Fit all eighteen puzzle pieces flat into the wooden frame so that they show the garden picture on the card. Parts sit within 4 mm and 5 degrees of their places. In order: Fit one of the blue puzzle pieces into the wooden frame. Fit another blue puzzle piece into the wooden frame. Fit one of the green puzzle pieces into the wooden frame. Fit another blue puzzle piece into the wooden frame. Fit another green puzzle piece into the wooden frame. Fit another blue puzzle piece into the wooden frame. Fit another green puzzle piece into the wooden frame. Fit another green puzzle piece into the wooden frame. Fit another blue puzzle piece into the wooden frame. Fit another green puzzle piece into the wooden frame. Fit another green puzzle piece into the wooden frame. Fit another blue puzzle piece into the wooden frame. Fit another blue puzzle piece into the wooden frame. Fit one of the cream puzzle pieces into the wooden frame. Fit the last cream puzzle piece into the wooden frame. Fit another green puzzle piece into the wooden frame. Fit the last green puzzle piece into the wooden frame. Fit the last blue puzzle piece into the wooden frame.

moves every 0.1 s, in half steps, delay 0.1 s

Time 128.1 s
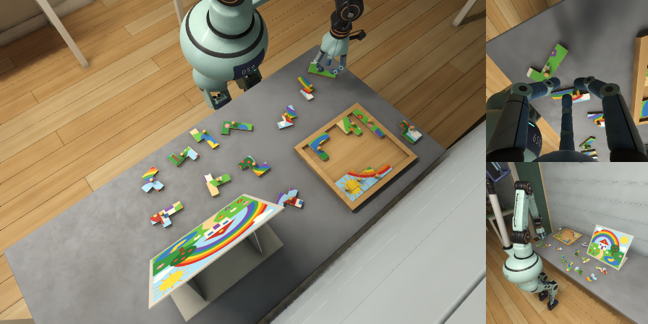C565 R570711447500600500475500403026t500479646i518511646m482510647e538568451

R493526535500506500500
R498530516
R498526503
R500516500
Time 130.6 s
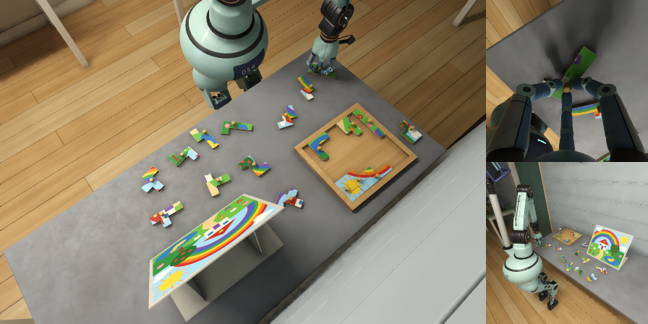C565 R568724454500600500472500404014t500485646i514508646m488507646e550577450

Rt500505500i496498500m504498500
Ri496498500m505497500
Rt500503499i498499499m503498498
Rt500505497i494496496m507496495
hold
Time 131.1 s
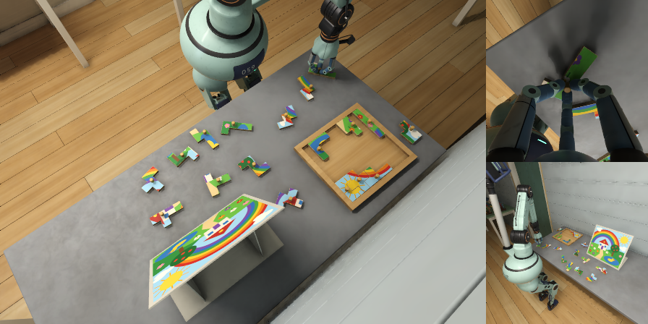C565 R568724454500600500472500404008t500488647i512507647m491506647e550577450

Rm506497497
Ri495497497m505497497
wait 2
R500486500
R500470500
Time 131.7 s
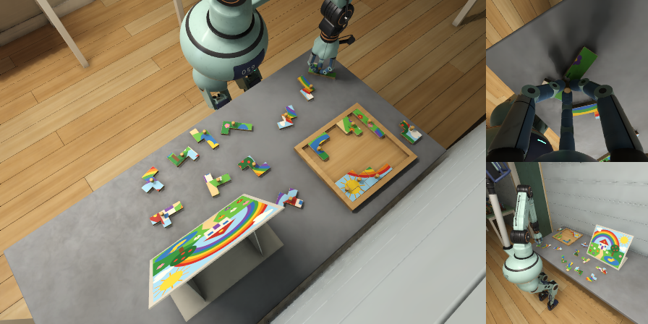C565 R568724454499600500472500404008t500488647i511507646m491506646e549576450

R500460500i494496497m506496497
R500458497
R501462498500496500500
R501468498500488500500
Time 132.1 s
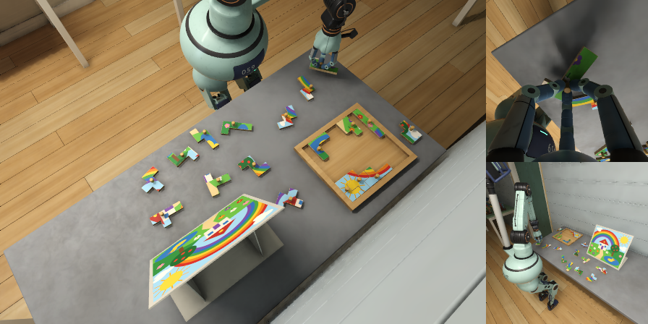C565 R568715454500600500472500404007t500488647i511507646m491505646e541569452

R502476494502478501500
R505482491502470501500
R507488488500466500500
R507494488500464500500
